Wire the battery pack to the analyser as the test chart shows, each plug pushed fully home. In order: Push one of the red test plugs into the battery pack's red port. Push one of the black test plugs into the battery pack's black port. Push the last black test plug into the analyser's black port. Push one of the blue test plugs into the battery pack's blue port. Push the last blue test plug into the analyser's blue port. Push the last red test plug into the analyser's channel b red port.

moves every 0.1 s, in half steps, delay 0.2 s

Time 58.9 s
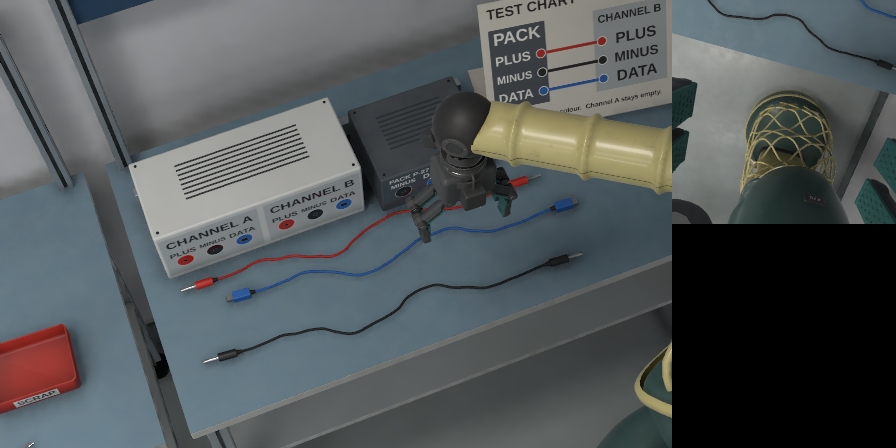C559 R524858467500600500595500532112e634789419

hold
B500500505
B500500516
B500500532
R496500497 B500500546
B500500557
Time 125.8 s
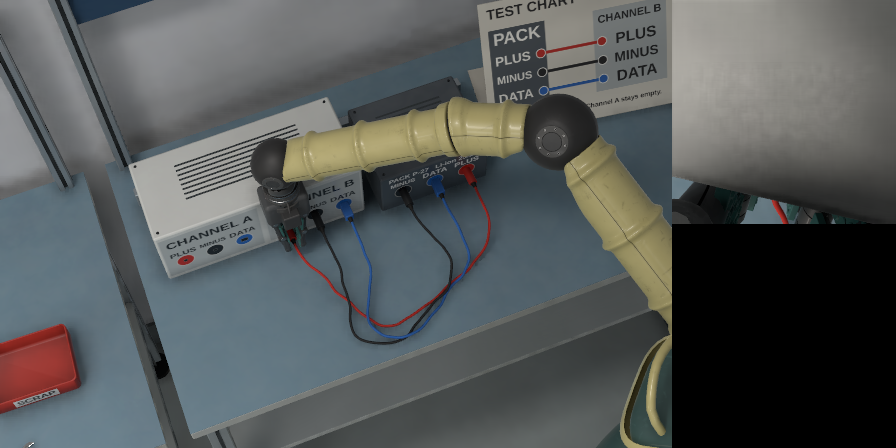C559 R450947515501600500594499534015e563851498

R493500520e499506503
R498502501500500500500
R498502501501500502500
hold
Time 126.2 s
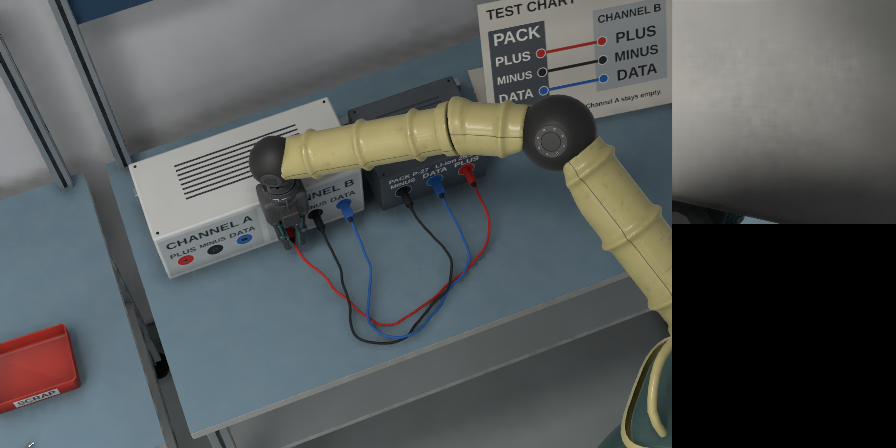C559 R450947516501600499594499534015e563852499

hold
hold
hold
R502500499501500502500
R503500496
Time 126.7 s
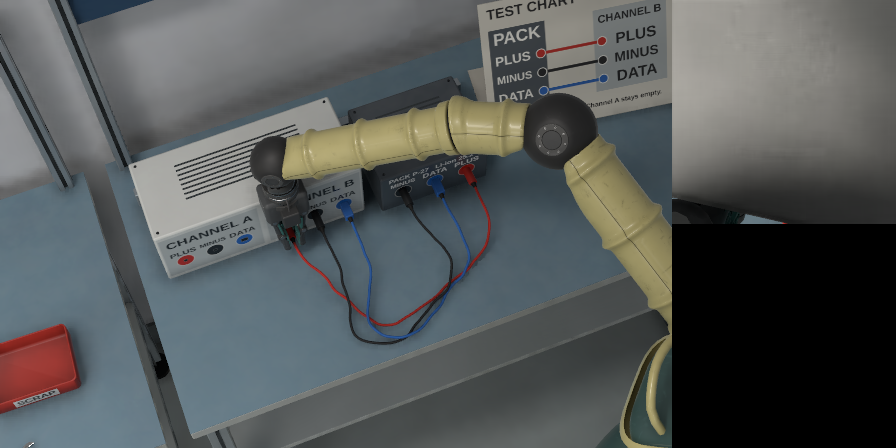C559 R450947516501600499594500534015e563851498

hold
hold
R500498500500500500500
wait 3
R499500498500500500515
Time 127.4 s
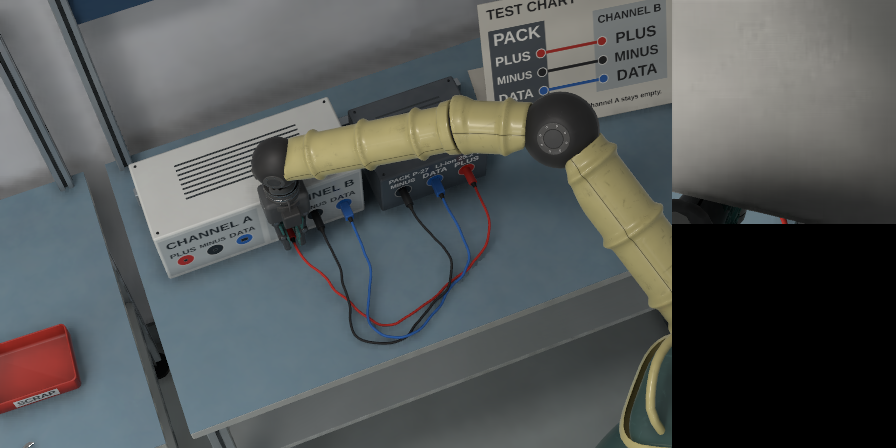C559 R450947516500600500594500535015e563851499

R499500498500500500508
hold
hold
R503494496500500500517
R506480490
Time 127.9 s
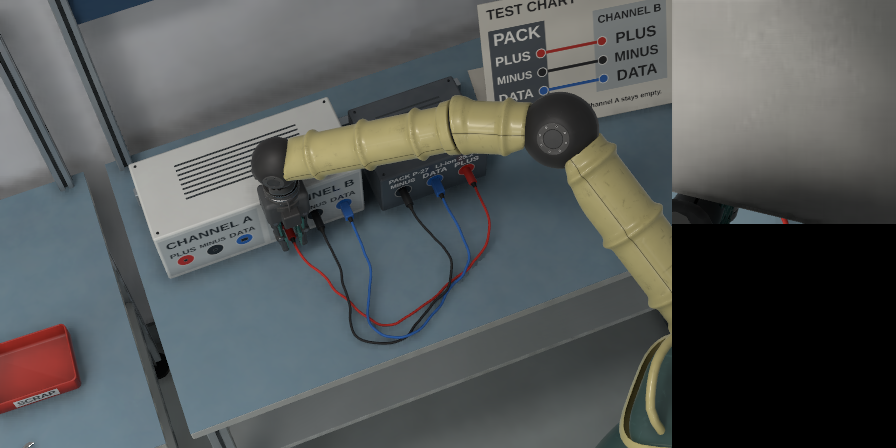C559 R450947516500600500594500535023e563851498

R510462476500500500540
R516440455502500499529
R521422438e530442476
R524410432500500500500
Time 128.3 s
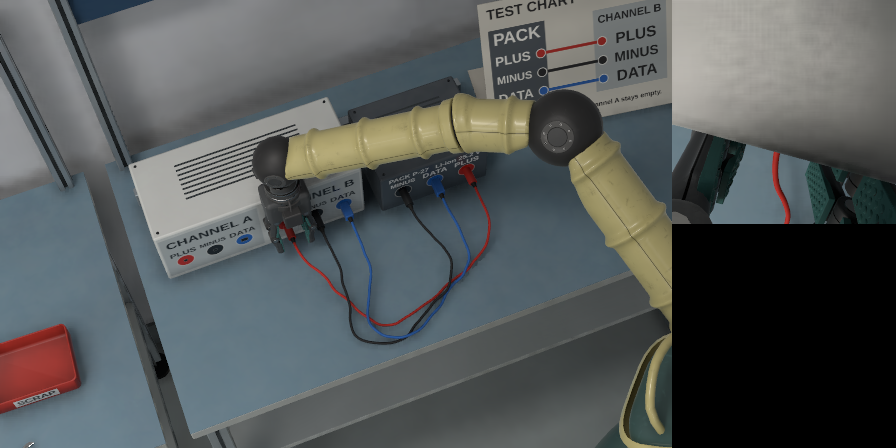C559 R452941512500600500594500534064e566844495

R524402436
R522394444e534444467
R518390449e532452471
R517394456e527456471
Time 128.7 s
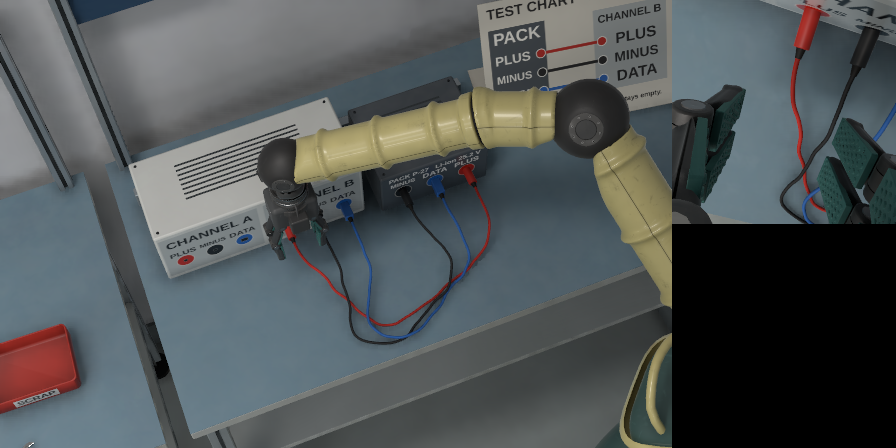C559 R457921498499600501594500534064e574830489

R514408463e522462474
R510438472e514476481
R505466484
R502486495
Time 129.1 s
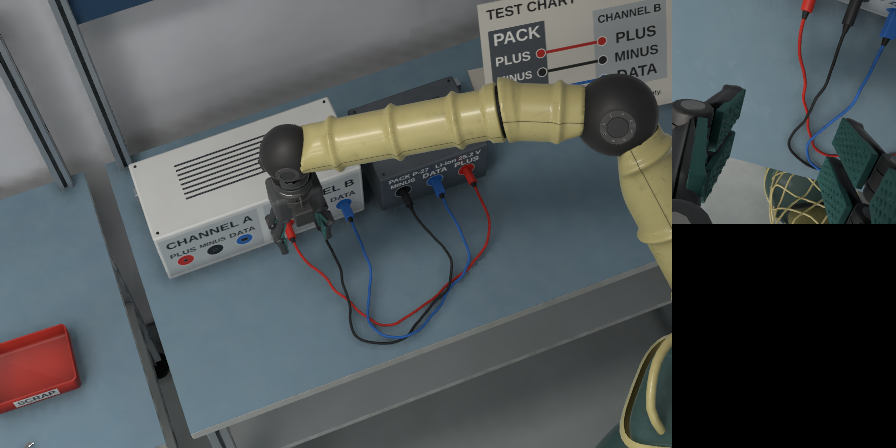C559 R461899489499600501594501534064e580822483

hold
hold
hold
hold
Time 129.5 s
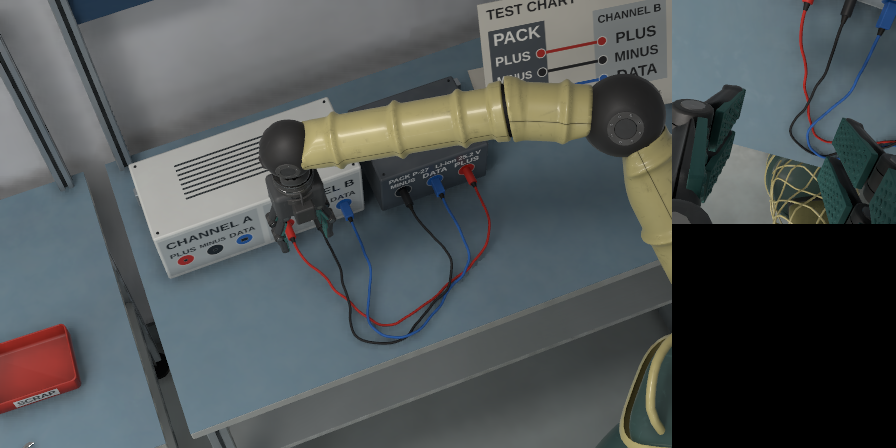C559 R461897487500600500594500534064e580821483

hold
R500500500
hold
hold
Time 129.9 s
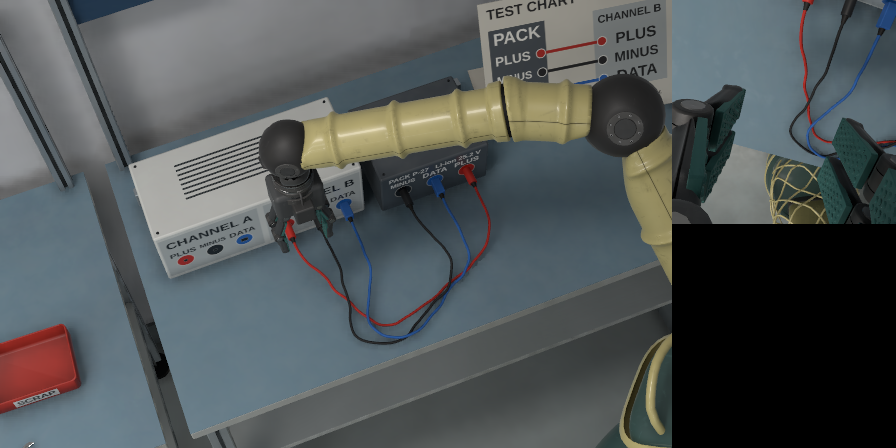C559 R461897488500600500594500535064e580821483

hold
hold
hold
hold
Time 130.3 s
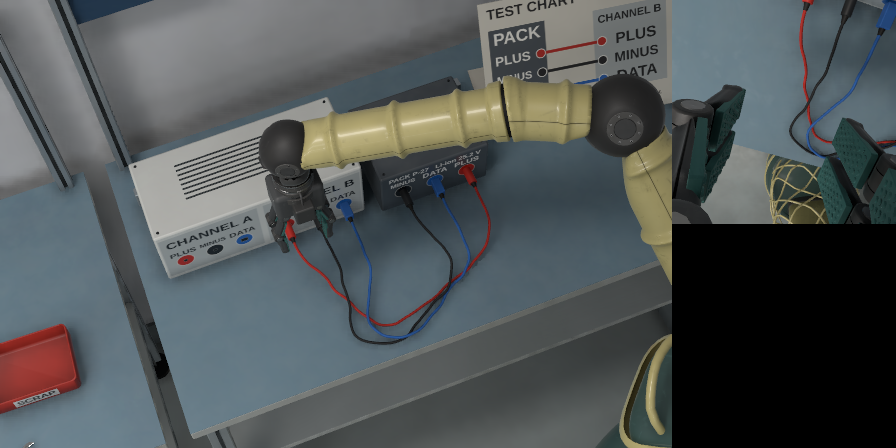C559 R461897488500600500594500535064e580821483

done
